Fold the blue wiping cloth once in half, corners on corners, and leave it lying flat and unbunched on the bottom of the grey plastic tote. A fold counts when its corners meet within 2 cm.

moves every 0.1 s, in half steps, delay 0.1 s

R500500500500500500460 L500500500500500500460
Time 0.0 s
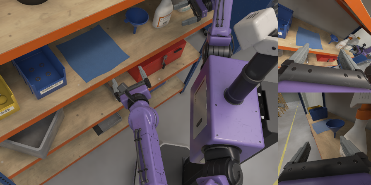C559 R576723496409528470467495594094e599642467 L513698388479529593586460531094e538670255

R491500490498498499460e487500499 L498502499499500502460
R479502476496496498460e467500495 L494504500499500508468
R454504449492490499474e439498486 L485508500500500517500
R428506421486486497500e426494474 L475514503498498527500
R402506396482480497500e423488460 L467518502496498535500
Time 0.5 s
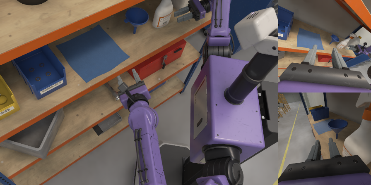C559 R572723492410528467465497593028e595642467 L512698388478529593588465532047e538671255

R388508381481478494500e428484449 L464522503495496539500
R383508375479476494500e435484443 L462522502493496543500
R381508374479478494500e442484440 L464522503493496543500
R376506381477484493500e452484437 L464522503491496544500
R368502390477492493500e462484439 L464524505489496543500
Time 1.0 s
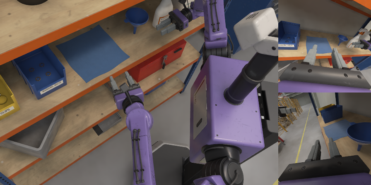C559 R549725469417525450451511587028e581639457 L505703389468525592594492534047e533680256

R360498402477502493500e472486441 L464522505489494543500
R352494414477510493500e478486448 L464522505487492542500
R346492422476516495500e482490454 L465522505488490540500
R344490426474520494500e482494460 L467522506485490542500
R346488427471524492500e483496463 L465522505483490541500
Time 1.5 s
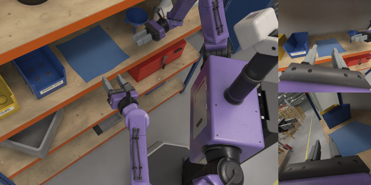C559 R520724450417521448454528585028e574636446 L498707390457522588590523538047e529685259

R350482422466524488500e483496461 L465522505482488540500
R362474416457524483500e492492460 L464522505480488539500
R375466408451524478500e499488459 L465522505480486539500
R392460404442522472500e509486463 L465520505479486537500
R404456401439522469500e512486466 L467520508477484536500
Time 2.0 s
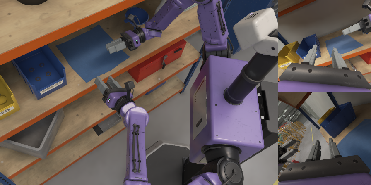C559 R492721434411517457472554579028e571636439 L491712391445519581576551540047e526685264

R410454397438518466500e514486467 L467520508475484535500
R415452390439518464500e514488467 L467520508473482534500
R423452380445512460500e515488463 L464522509470480536500
R434452365453506457500e518488460 L461524510466478536500
R447450353464500451500e519488464 L457524511462474536500
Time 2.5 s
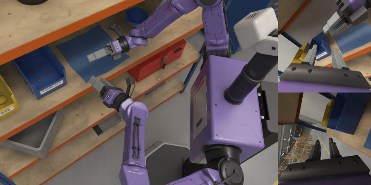C559 R474712412411522459497585552028e573633432 L483716393431517571556575536047e522682273

R458450343472494447500e515492484 L457524511458472535500
R474446351481490451500e508496516 L457522511455470531500
R490446366488486456500e498508558 L459522511455470527500
R509446372492482467500e474540628 L461522517456470523500
R514444402495486474500e446586681 L463520517458472519500
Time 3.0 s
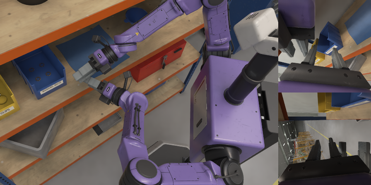C559 R468704382425543449525589538028e575632430 L475721395415517550531593520047e520673291

R516438429496488483500e438606680 L469516513462474515500
R516434450498490488500e447596630 L470516510463476511500
R518444460497490490500e463566569 L475512509468480509500
R521458459499488493500e475538529 L481510503475482507500
R515474467e485518511 L489504500485488505500
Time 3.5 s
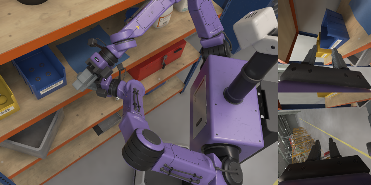C559 R472693368435550443533586539028e565647457 L468724398407519531519598499047e522669309

R508486481e492508503
hold
L499500502498500499500
L500500500
hold
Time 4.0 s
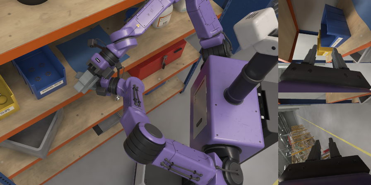C559 R473691365438551440532586540028e564650458 L467724398405519526518598495047e523668313

hold
hold
R501494492
R501488481
R504478465
R504472454
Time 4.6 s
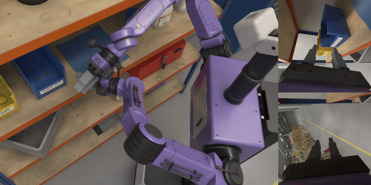C559 R473690364438551440532586540028e564649458 L467724398405519526518598495047e523668313

R504472452
R502478462
R503486477
hold
hold
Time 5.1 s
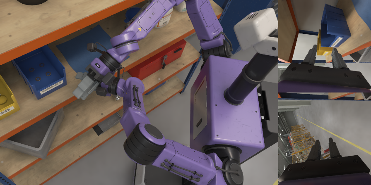C559 R474686356438551441532586540028e562646452 L467724398405519526518598495047e523668313

hold
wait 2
R500504500 L500504500
R500510500e501508498 L500510500e500510500
R500518500e501518498 L500518500e500518500
R500526500e501528498 L500526500e500528500
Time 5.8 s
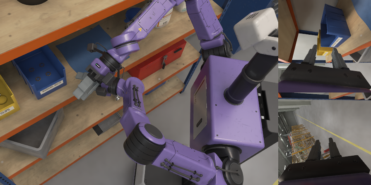C559 R474686356438551440532586540028e562646451 L467725398405519526518598495047e523668313

R500534500e500536500 L500534500e500534500
R501542498e500544500 L500542500e500542500
R501552498e500550500 L500552500e500550500
R500560500e499554497 L500560500e499556502
R500566500e499554497 L500566500e498560504
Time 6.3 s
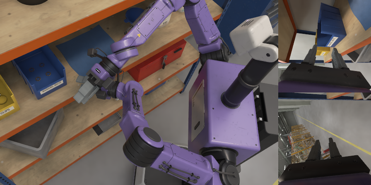C559 R474693356438551440532586540028e562653451 L467732398405519526518598495047e523676313

R500562500e501554498 L500562500e499558502
R500560500e500556500 L500560500e499558502
R500558500e500556500 L500558500e500558500
R500558500e500556500 L501558498e500558500
R500558500e500556500 L500558500e500558500
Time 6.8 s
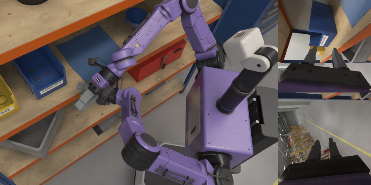C559 R474705356438551440532586540028e562665451 L467745398405519526518598495047e523687314

R500556500e500556500 L500556500e500556500
R500554500e500556500 L500554500e500556500
R500554500e500556500 L502554501e500556500
R500554500e500556500 L502554501e500556500
R500556500e500556500 L500556500e500556500
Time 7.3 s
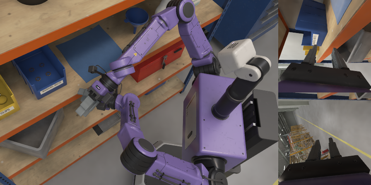C559 R474717356438551440532586540028e562676451 L467756398405519526518598495047e523699314

R500556500e500556500 L500556500e500556500
R500554500e500556500 L501556498e500556500
R502554501e500556500 L501554498e500554500
R503552499e500556500 L501552498e501554498
R503556499e500556500 L500556500e500556500
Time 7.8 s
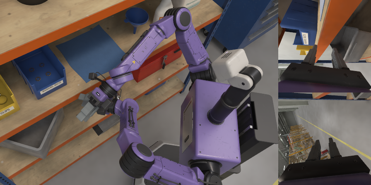C559 R473728356438551440532586540028e562687451 L467767398405519526518598495047e523710314

R500556500e500556500 L500556500e500556500
R500556500e498556499 L500556500e499556502
R500554500e500556500 L500554500e500554500
R500556500e500556500 L500556500e500556500
R500556500e500556500 L500556500e500556500
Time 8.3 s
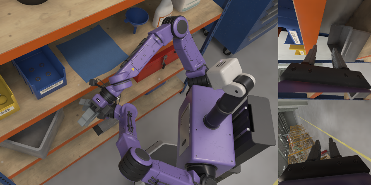C559 R474739356438551440532586540028e562698451 L467778398405519526518598495047e523721314

R500556500e500556500 L500554500e500556500
R500556500e500556500 L500556500e500556500
R500554500e500556500 L500554500e500556500
R500556500e500556500 L500556500e500556500
R500556500e500556500 L500556500e500556500
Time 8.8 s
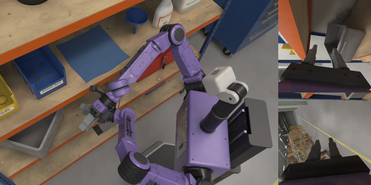C559 R474751356438551440532586540028e562709451 L467790398405519526518598495047e523732314

R500558500e500556500 L500556500e500558500
R500556500e500556500 L502556501e500556500
R500554500e500556500 L502554501e500556500
R500554500e500556500 L500556500e500556500
R500556500e500556500 L500556500e500556500
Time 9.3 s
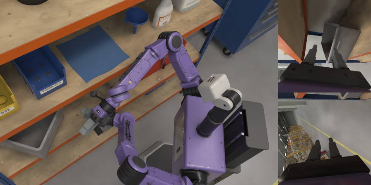C559 R474762356438551440532586540028e562721451 L467801398405519526518598495047e523744314

R500556500e500556500 L500556500e500556500
R500556500e500556500 L500556500e500556500
R501554498e500556500 L500554500e500556500
R501556498e500556500 L500556500e500556500
R500554500e500556500 L500554500e500554500
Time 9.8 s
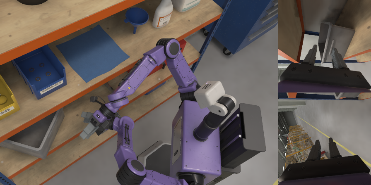C559 R474773356438551440532586540028e562732451 L467812398405519526518598495047e523755314

R500550500e499556502 L501550498e501552498
R502542501e501556503 L500542500e502548496
R502534501e501548503 L500532500e502540496
R502524501e500534500 L500524500e502530496
R500514500 L500514500
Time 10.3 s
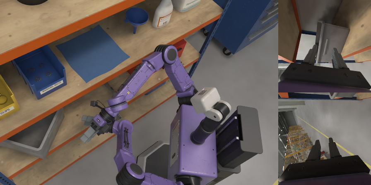C559 R474783356438551441532586540028e562743451 L467822398405519526518598495047e523765313

hold
hold
hold
L493502506
L486500514
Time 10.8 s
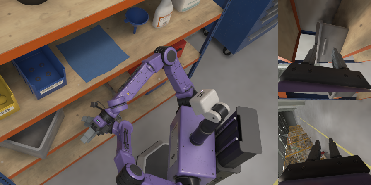C559 R474784356438551440532586540028e563745451 L467823398405519526518598495047e523767313

L471498529
L459496544500502500500
L450494555
L444492559500504500500
L443494561
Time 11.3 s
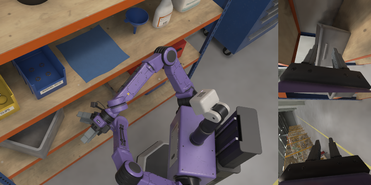C559 R474784356438551440532586540028e563745451 L460823405405519526518598495047e522771317

L441494560
L443494561502504501500
L443494555
L447498545
L452502534
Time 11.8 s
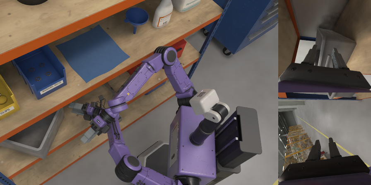C559 R474784356438551440532586540028e563745451 L448822417406519528518598495047e522779326

L455504525500502500500
L458506518
L461506512
L463506511
L470506510
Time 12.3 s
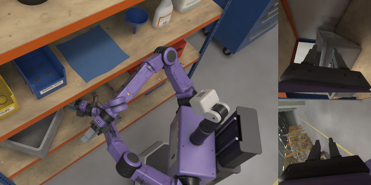C559 R474784356438551440532586540028e563745451 L440823421406519529518598494047e523787332

L478506506
hold
hold
L499500502
hold
hold
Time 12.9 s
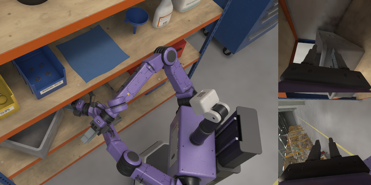C559 R474784356438551440532586540028e563745451 L436823422406519529518598495047e524790334

hold
L500500500500500500460
L500500500500500500460
L500500500500500500460
L500500500500500500483
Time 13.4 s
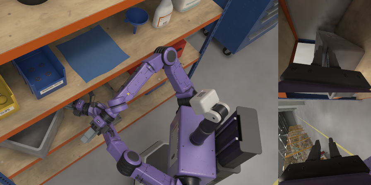C559 R474784356438551440532586540028e563745451 L436823423406519529518598495015e524791334

hold
L500502500
hold
hold
L510502497499502497500
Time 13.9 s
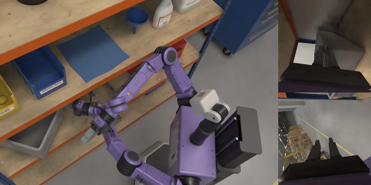C559 R474784356438551440532586540028e563745451 L436823423406518529517598495014e524791335

L525502493499506497500
L551502486499510497500
L573502480499514497500
L590502476499516497500
L597502474499518497500
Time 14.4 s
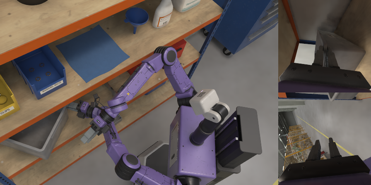C559 R474784356438551440532586540028e562745451 L444823420407517533516599495014e522786329

L602502472497518497500e491452436
L602502472497520497500
L604502473497518497500
L604502473497518497500
L605502476497516497500
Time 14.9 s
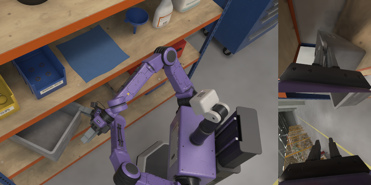C559 R474785356438551440532586540028e563745451 L464823415412517544515599493014e520776317

L603502475497516497500
L605502476497514497500
L604502473497514497500
L606502474497514497500
L603502475497514497500
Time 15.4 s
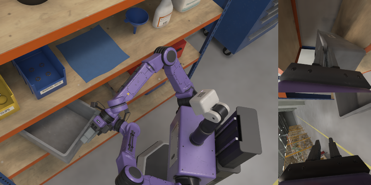C559 R474784356438551440532586540028e563745451 L484823409416517552515599491014e522768311

L600502476497514497500
L595502478497512497500
L578502482497510497500
L557502487497508497500
L533502492
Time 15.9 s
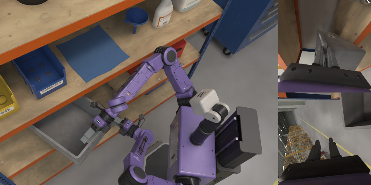C559 R474784356438551440532586540028e562745451 L503823404420517558514599490014e525762310

hold
hold
hold
L504502502497502497515
hold
hold
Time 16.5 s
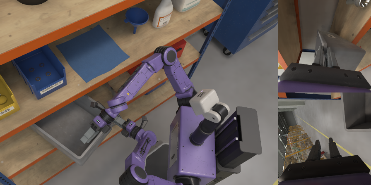C559 R474784356438551440532586540028e563745451 L505823404421517559514598490019e526761310

hold
hold
hold
L501500498
L506498496
L513496490
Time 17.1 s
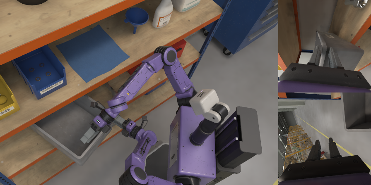C559 R474784356438551440532586540028e563745451 L506823404422519559516598489029e525761309

L525492480
L537490474503500499500
L543484474507498494500
L541478480512494486500
L529470497519488473500
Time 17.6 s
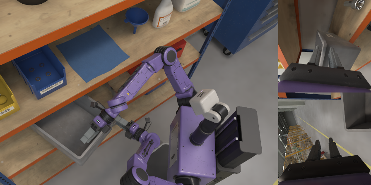C559 R474784356438551440532586540028e563745451 L511822400422519560516598490029e527759308

L517466516528484464500
L502462531535480456500
L493462543539478451500
L488460547541476447500
L486460550543474448500
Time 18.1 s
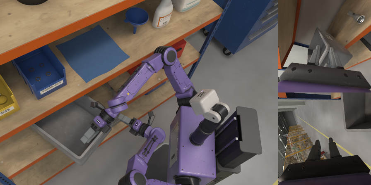C559 R474784356438551440532586540028e563745451 L514815403421527556539591511029e524762305

L484460550542472450500
L484462550541472452500
L485464548540472454500
L485466543537472457500
L488472536531476465500
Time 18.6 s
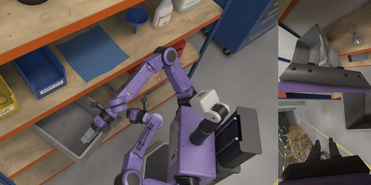C559 R474784356438551440532586540028e563745451 L511808413423540550562565544029e521771309

L491480527523482475500
L496488516
hold
hold
L500500500500500500500
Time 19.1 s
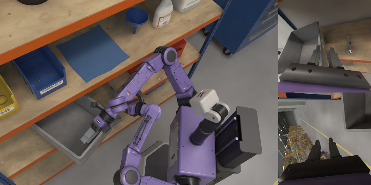C559 R474784356438551440532586540028e563745451 L510804418425546548566546560029e520774314

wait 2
R500498500 L500496500
R500488500e500488500 L500486500e497492501
R500472500e500472500 L500472500e497476501
R500454500e500454500 L500454500e497460501
R501440498e500446500 L500440500e500444500
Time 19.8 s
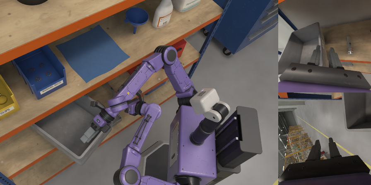C559 R474782356438551440532586540028e563744451 L509801418425546548566546560029e520773314

R501430498e500444500 L500430500e503438499
R500434500e500446500 L500434500e503440499
R500442500e500448500 L500442500e500444500
R500446500e500448500 L501446498e500448500
R500450500e500448500 L500450500e500448500
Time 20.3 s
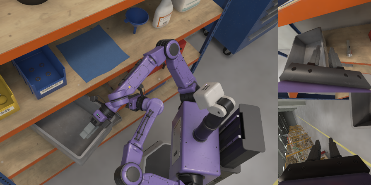C559 R474769356438551440532586540028e563733452 L509789418425546548566546560029e520762314

R500448500e500448500 L500448500e500448500
R500448500e500448500 L500448500e499448502
R500446500e500446500 L500446500e500446500
R500446500e500446500 L500446500e500446500
R500448500e500446500 L500448500e500446500
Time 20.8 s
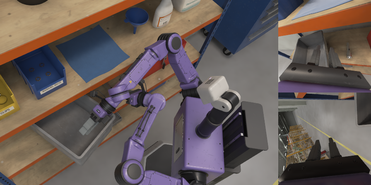C559 R474759356438551440532586540028e563723452 L509778418425546548566546560029e520751314

R500448500e500446500 L500448500e499448502
R500454500e498444499 L500454500e499450502
R500466500e499452497 L503466499e497460501
hold
hold
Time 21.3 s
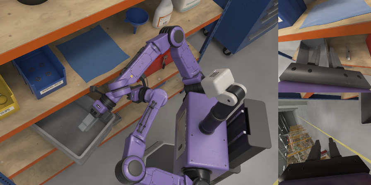C559 R474750356438551440532586540028e562712451 L509769418425546548566546560029e520741314

hold
hold
hold
R500496517503502499500 L498496504501500498500
R497494540507504499500 L497494507502498496500
R493488577514506497500 L497488514501498492500
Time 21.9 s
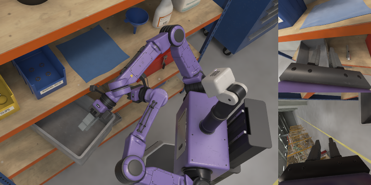C559 R474749357438551441532586540028e563710451 L509768418425546548566545560029e520740314

R490482610521508496500 L497482518503498488500
R485476638526508493500 L495476524502498486500
R482474655529508492500 L494476526502498484500
R481474663530508490500 L493474527503498482500
R482474667530510490500 L491474527503498482500
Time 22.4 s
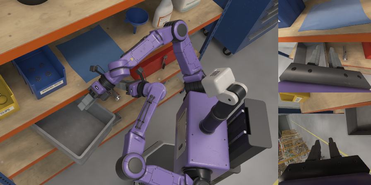C559 R471745380437561453537578551028e568713461 L508765422429552547569539562029e520740317

R484476668530510490500 L491472527503496482500
R484476666532510491500e532500522 L492474525502496484500
R483482664533510492500e529496514 L490474524505496483500
R482486661534510496500e526494511 L489474526505498483500
R482496655536510502500 L485472522507498483500
